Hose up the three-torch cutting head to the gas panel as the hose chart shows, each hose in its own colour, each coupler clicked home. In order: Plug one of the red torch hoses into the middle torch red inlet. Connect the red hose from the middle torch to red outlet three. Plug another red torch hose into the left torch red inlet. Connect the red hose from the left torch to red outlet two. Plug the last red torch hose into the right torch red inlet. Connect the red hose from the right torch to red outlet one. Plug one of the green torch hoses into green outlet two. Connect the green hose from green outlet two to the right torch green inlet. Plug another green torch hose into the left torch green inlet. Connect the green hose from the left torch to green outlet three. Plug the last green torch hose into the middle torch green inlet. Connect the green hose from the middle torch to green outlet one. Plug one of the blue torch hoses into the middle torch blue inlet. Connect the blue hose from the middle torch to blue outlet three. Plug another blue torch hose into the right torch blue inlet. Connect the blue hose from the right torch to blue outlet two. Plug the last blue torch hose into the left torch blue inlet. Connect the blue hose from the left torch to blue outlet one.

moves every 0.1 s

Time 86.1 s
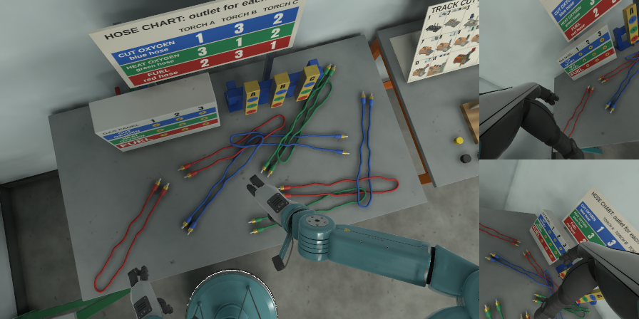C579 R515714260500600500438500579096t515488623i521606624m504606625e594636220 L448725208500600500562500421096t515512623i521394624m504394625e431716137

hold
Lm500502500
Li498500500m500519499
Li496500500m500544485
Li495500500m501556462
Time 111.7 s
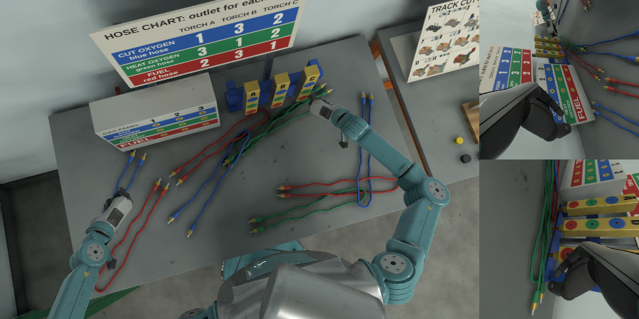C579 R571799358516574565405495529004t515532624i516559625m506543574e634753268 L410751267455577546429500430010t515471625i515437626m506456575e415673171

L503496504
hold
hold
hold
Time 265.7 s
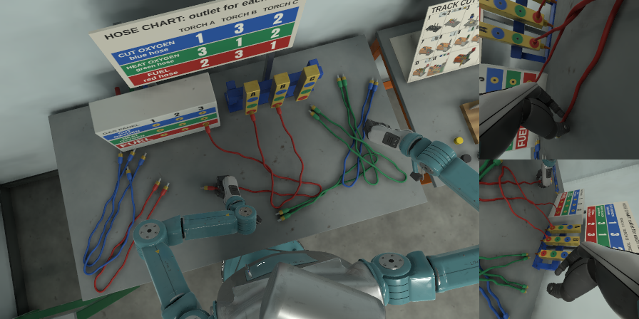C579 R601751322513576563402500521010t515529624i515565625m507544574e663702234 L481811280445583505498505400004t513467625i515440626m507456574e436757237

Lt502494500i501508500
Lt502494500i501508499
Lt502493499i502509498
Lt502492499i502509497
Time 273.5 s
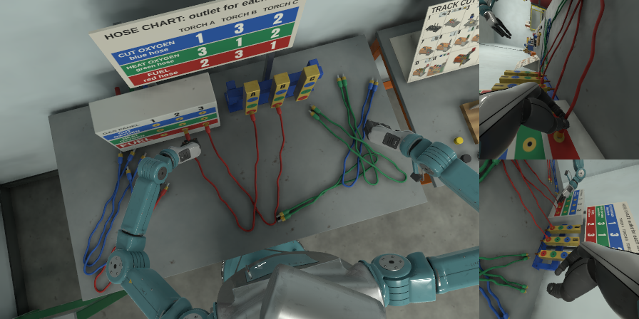C579 R601751321513576563402500521010t515529624i515565625m507544574e663702234 L455795318487580559402499479000t515462625i517445627m507455563e421758219

L498499499t502480493i503520492m500501502
L499500496t501486496i502515495m500501503
L499501498t501488497i501513496m500501504
L500500500501500500500t501487496i502514495m500500504
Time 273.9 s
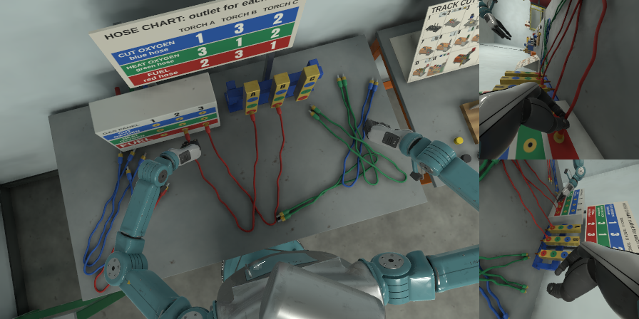C579 R600751322513576563402500521010t515529624i515565625m507544574e663702234 L456795317486579560402499478000t515462626i517444627m507456565e419758217

Lt501486495i501515495
Lt501485495i502516495
Lt502484495i503518494
L499500501t502483494i503519493
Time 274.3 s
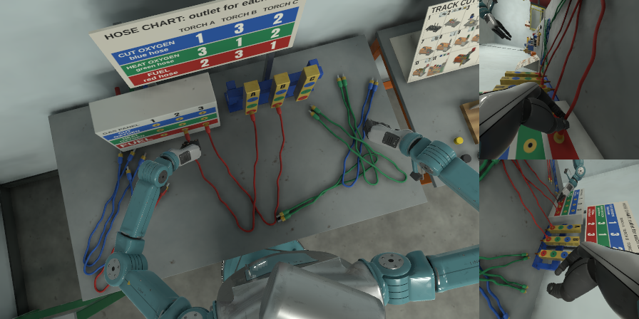C579 R600751322513576563402500521010t515529624i515565625m507544574e663702234 L456795317486579560402500478000t515463626i516445627m507456568e419758217

Lt502481493i503519493
L497499501497502499500t502480493i503520493m500500499
L496497502495504499500t503479493i504521492
L496497504497504499500t502478492i504522491
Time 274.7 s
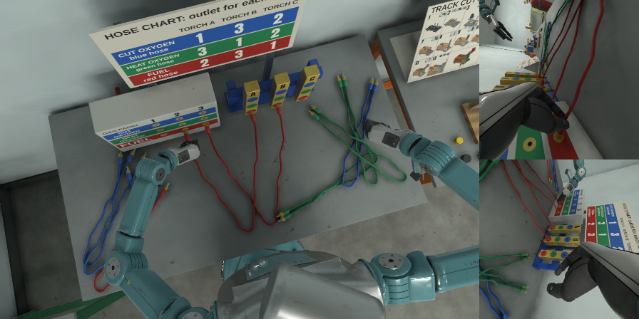C579 R600751322513576563402500521010t515529624i515565625m507544574e663702234 L455795317489581557402500481000t514462626i516444627m507456568e420757218

L497498507i504523491
L496498511500500500500t503477491i505525490m500500499
L495498514t502476490i504526489
L495498513t502475490i504527489m500500499
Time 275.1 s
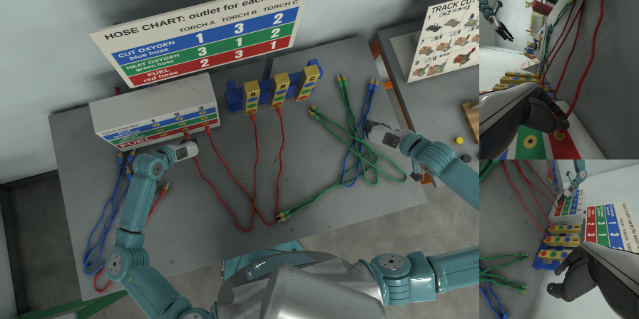C579 R601751322513576563402500521010t515529624i515565625m507544574e663702234 L454794319490582556401500483000t515462625i516444627m507456567e421757221

Lt502479492i504522491
L498499501t501484495i502517494e496497497
L500499494t501488496i502512496m500500501
L501499495i502513496m500501502
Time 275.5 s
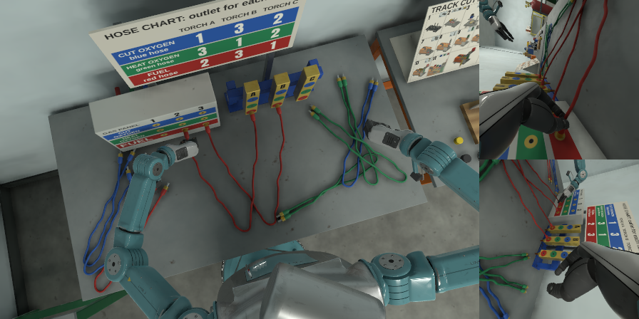C579 R601751322513576563402500521010t515529624i515565625m507544574e663702234 L454794318490582556402500483000t514462625i516444627m507456567e420756220

L500500497t501487496i502514496
Lt501486496i502515495
Lt502484495i503516495
Lt502483494i503516494
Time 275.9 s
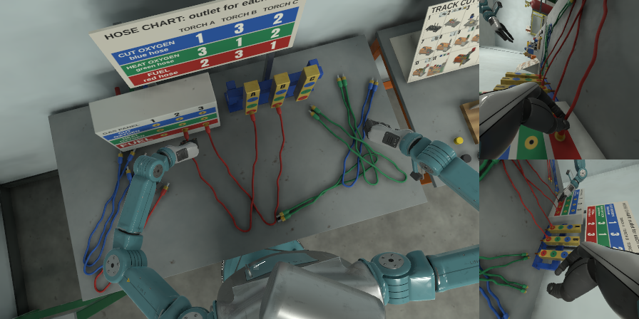C579 R601751322513576563402500521010t515529624i515565625m507544574e663702234 L455794318490582557402500482000t514463626i516445626m507457568e419756220

Lt502481494i503517494
L500500497t502481493i503519493
Lt502480493i503521492m500499499
Li501522492
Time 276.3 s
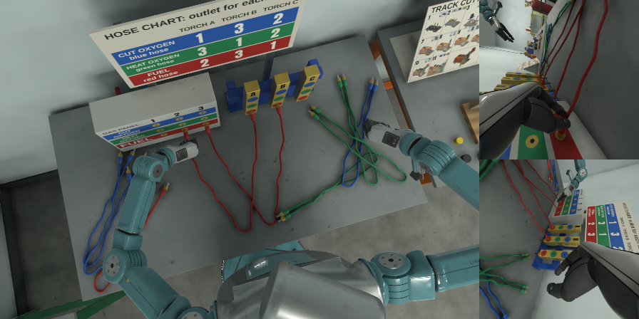C579 R600751322513577563402500521010t515529624i515565625m507544574e663702234 L454793318490581558402500482000t518463626i521445627m507457568e419756219

Lt500478492i499522491
Lt502477491i503523490
Lt502475490i503523490m500500499
Lt503475490i505525489
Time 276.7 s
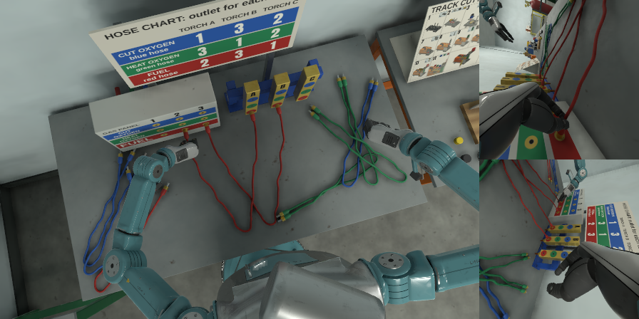C579 R600751322513577563402500521010t515529624i515565625m507544574e663702234 L454794317490581557402500482000t514462625i516444627m507456567e419756219

Lt503478491i504524490
L500500499t502489495i502512495m500501503
Lt501503498i500498498m499500506
Lt500508499i498489500m499500507
L501500498t501510500i499491499m500500502
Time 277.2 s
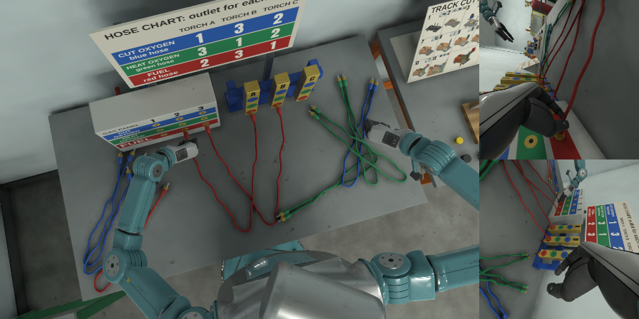C579 R600751322513577563402500521010t515529624i515565625m507544574e663702234 L454794317490582557402500482000t515464624i516441626m506456572e419756219

Li499492499m500500502
Lt500503500i500498499
Li500501500
Li500501500
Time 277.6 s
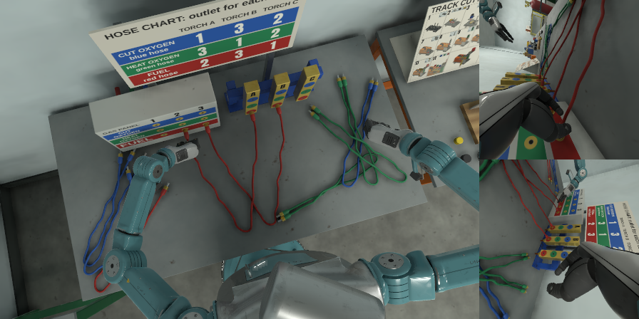C579 R600751322513576563402500521010t515529624i515565625m507544574e663702234 L454794317490582557402500482011t515471624i515435625m506456574e419756219

L500499500i500501500
L501495497
L501490492
L497483480500503500500
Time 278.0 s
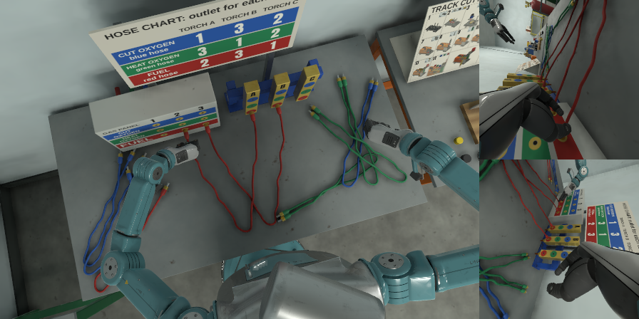C579 R600751322513576563402500521010t515529624i515565625m507544574e663702234 L455791315490582557402500483010t515471624i515436625m506456574e418755218

L492478468500507499500
L481484456499512499500
L470495447498517499500
L463504444498520499500
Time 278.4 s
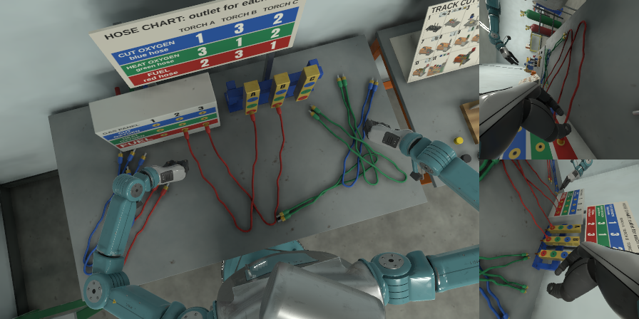C579 R600751322513576563402500521010t515529624i515565625m507544574e663702234 L446786295501582557400501502010t515471624i515436625m506456574e409751205

L462508445499521498500
L462511447498521498500
L464514451498521499500
L470519461498521499500
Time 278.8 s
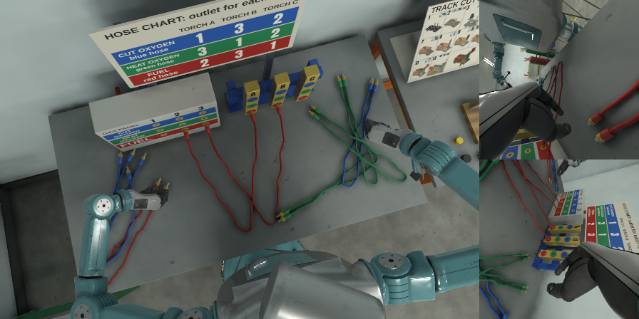C579 R600751322513576563402500521010t515529624i515565625m507544574e663702234 L432791274519583552405503531010t515471624i515436625m506456574e405746191

L478523473498519499500
L488521486498515499500
L494516495498510500500
L498509500
